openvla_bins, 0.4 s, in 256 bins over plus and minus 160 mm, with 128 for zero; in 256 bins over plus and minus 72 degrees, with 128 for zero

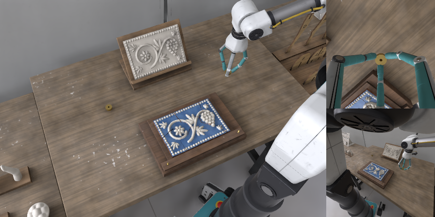R 276 -159 1188, 0 54 84, 65 64 -41, 22, tips 0 -17 199, 15 9 199, -15 8 199. Base. Camera 997, 0 -55 -84

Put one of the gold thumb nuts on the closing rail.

125 183 88 129 122 119 10 128 128 128 128 127 128 129 128 127 128 128 128
